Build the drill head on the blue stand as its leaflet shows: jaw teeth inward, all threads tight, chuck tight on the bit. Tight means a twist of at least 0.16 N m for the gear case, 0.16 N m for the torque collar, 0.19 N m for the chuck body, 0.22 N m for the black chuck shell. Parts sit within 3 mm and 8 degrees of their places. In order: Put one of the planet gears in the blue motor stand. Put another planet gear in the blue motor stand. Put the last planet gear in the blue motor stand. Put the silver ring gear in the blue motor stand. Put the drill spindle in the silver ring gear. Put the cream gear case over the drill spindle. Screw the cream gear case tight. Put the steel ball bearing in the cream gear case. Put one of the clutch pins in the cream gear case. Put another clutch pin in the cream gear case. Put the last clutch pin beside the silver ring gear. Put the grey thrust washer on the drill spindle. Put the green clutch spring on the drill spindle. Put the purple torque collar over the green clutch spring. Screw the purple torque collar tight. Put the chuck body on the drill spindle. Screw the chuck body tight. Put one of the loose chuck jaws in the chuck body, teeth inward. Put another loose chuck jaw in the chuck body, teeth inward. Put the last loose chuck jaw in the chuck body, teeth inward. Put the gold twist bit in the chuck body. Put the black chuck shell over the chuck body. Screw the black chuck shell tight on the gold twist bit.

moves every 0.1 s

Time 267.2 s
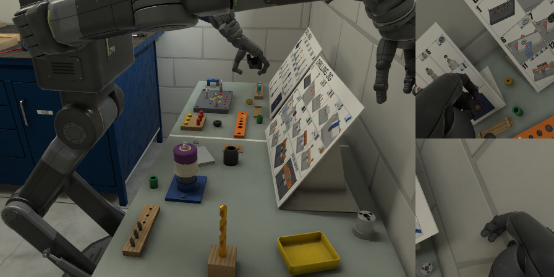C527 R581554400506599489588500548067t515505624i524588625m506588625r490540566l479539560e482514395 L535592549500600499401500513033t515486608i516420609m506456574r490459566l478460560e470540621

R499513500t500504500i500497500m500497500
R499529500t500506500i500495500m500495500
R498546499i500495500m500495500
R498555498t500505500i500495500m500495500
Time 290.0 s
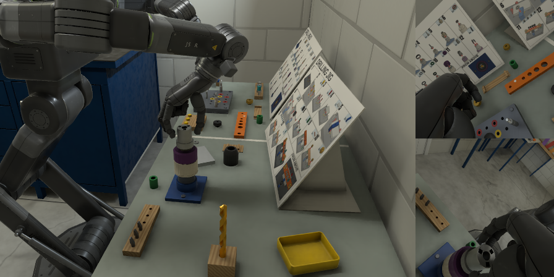C527 R484592441500600500401500485043t515517624i523576625m507576625r490540566l478539560e445526411 L502592571500600499401500514033t515486608i516420609m506456574r490459566l478460560e438540644

Rt500505500i500496500m499496500
Rt500505500i500496500m500496500
Rt500505500i500496500m500496500
Rt500504500i500496500m500496500
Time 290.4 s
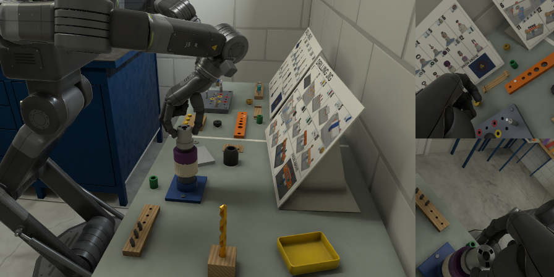C527 R484592441500600500401500485033t515523625i523571625m506570625r490540566l478539560e445526411 L502592571500600499401500514033t515486608i516420609m506456574r490459566l478460560e438540644

Rt500504500i500496500m500496500
Rt500499500i500496500m500496500
Ri500496500m500501500
R499499500500501500500t500505499i500499500m500499500
R499499500500506500500t501513498i500498500m500497499r500500498l500500498e498496499
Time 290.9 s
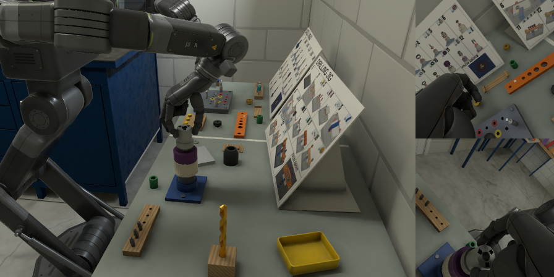C527 R484592441500600500401500486030t515523625i524568626m506569625r490540566l478539560e445526411 L502592571500600499401500514033t515486608i516420609m506456574r490459566l478460560e438540644

R499499500500514500500t501515497i500497499m500495498r500500497l501500497
R498499499500525500500t501511498
R498500499500535500500t501511497i499494498m500493498r500500497l501501497
R498499499500547499500r500500497e484504481
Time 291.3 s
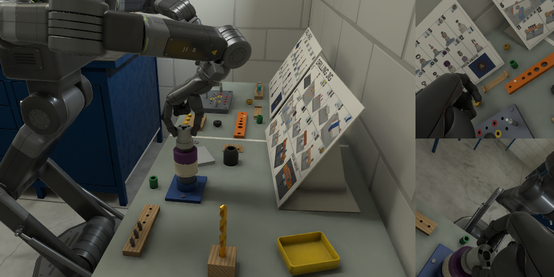C527 R484592441500600499402500521028t514525624i524567625m507569625r490540562l479540556e443527409 L502592571500600499401500514033t515486608i516420609m506456574r490459566l478460560e438541644

R498499500500555499500t502512497l501500498
R498499500501560499500t503513497m499493498r500500497l500500498e470503470
R499499500501561500500t503515497i499494499m499492498l500500498
R499499500501561500500r500501497l500500498e458498468
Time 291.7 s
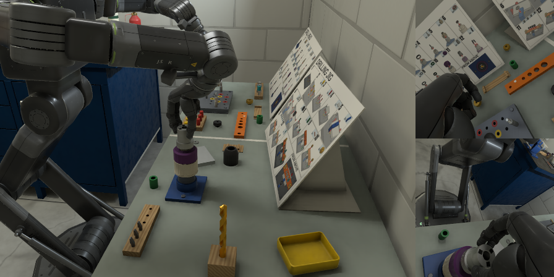C527 R484592441500600500446500584027t515525624i524567625m506569625r490540559l479540553e432528398 L502592571500600499401500514033t515486608i516420609m506456574r490459566l478460560e438540644

R500499500500561500500l500501498
R499499500500561499500i499493498
R500500500500560499500r499501498e452496476 Le500501500
R499500500500555499500
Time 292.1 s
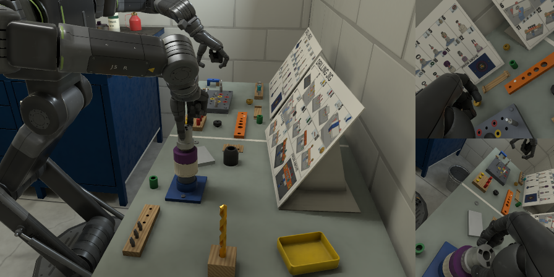C527 R484592441499600499523501597027t515526624i524567625m506569625r490541557l479541552e415527388 L502592571500600499401500514033t515486608i516420609m506456574r490459566l478460560e438540644

R500500500500550499500r500501499l500501499e466489488
R500500500500545499500
R500500500500541499500r500502499
R500500500500537500500
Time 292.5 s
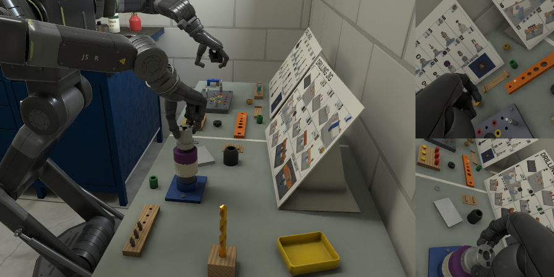C527 R484592441500600500573500569027t515526624i524567625m506569625r490543556l478542551e404523385 L502592571500600499401500514033t515486608i516420609m506456574r490459566l478460560e438541644

R500500500500536500500e491499497
R500500500500537500500e495509497
R500500499500538500500
R500500499500540500500e508511501
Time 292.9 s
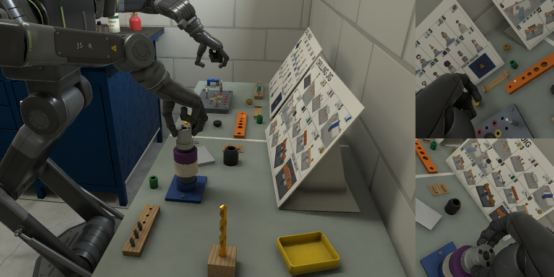C527 R484592441500600500596500527027t515526624i524567625m506569625r490543556l478542551e402525384 L502592571500600499401500514033t515486608i516420609m506456574r490459566l478460560e438541644

R501500499500545500500
R501500499500550500500
R501500498500555500500e541495516
R501500498499558500500
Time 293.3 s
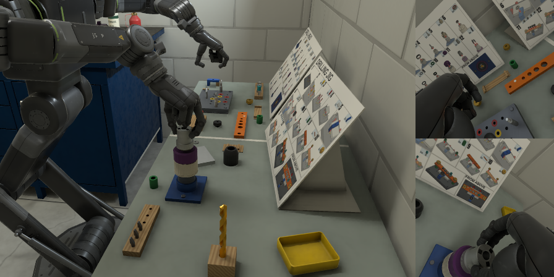C527 R484592441500600501593501463027t516525625i524567625m506568625r490543556l478542551e412526387 L502592571500600499401500514033t515486608i516420609m506456574r490459566l478460560e438541644

R500500498499561500500e556492531
R500500498499562500500
R499500498500562500500
R499500499500561501500e542494535 Le500500499
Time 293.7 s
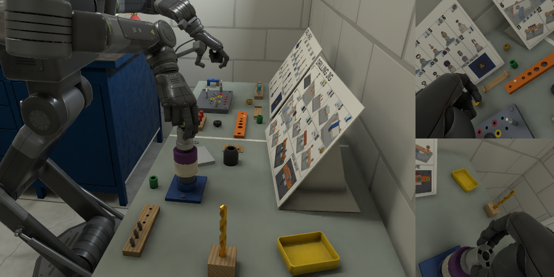C527 R484592441501600501537500407027t516525625i524567625m506568625r490543556l478542551e431525398 L502592571500600499401500514033t515486608i516420609m506456574r490459566l478460560e438541644

R498500499500546501500e529486528
R499499499499524501500
hold
hold
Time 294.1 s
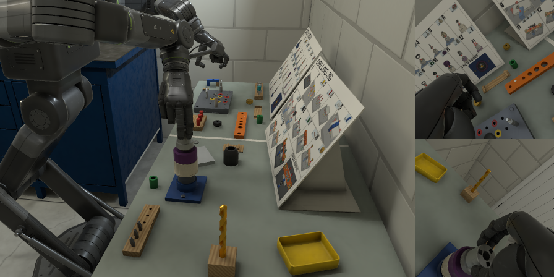C527 R484592441500600500507500400027t515525625i524567625m506568625r490543556l478542551e439522405 L502592571500600499401500514033t515486608i516420609m506456574r490459566l478460560e438541644

hold
R498500499500499500500t501510498i499496499m500495498
R498500499500497500500t500502500i500499500m500499500
R499500499500490500500t500499500i500501500m500501500
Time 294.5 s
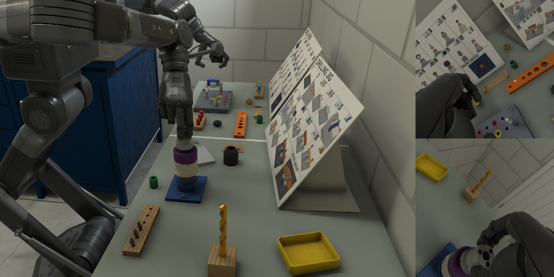C527 R484592441500600500509500400029t516524625i524567625m506569626r490543556l478542551e439522405 L502592571500600499401500514033t515486608i516420609m506456574r490459566l478460560e438541644

R499500499500481500500t500499500i500501500m500502500
R499500499500465500500t499498500i500502500m500502500
R499499499500452499500t499498500i500503500m500503500e469494475
R499498499501444499500t499494499i500507500m500506500r500499502l500499501
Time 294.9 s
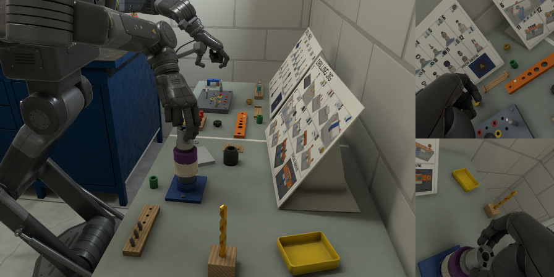C527 R484592441500600500555500416035t516521625i524570625m506571626r490543556l478542551e432521399 L502592571500600499401500514033t515486608i516420609m506456574r490459566l478460560e438541644

R498498500501442500500t499494499r500496503l501497503
R499499500500441500500t499496499r500499505l500499504e447507467
R499499500500441499500t500499500i500502500r500499504l500499503
R500498500501446499500t500501500r500501505l500501504
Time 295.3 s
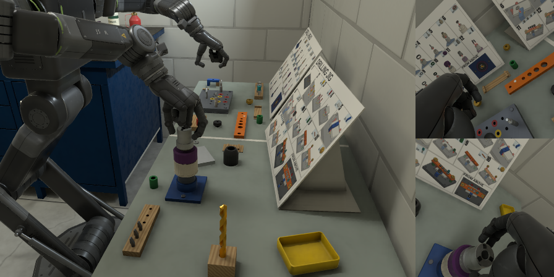C527 R484592441499600499598501478044t515516624i524576625m506576626r490541561l478540555e414522388 L502592571500600499401500514033t515486608i516420609m506456574r490459566l478460560e438541644

R500499500501450499500r500499505l501499504e463502486
R500498500501455499500r500499504l501499504
R500498500501459499500r500500502
R500497500501462499500r500500501
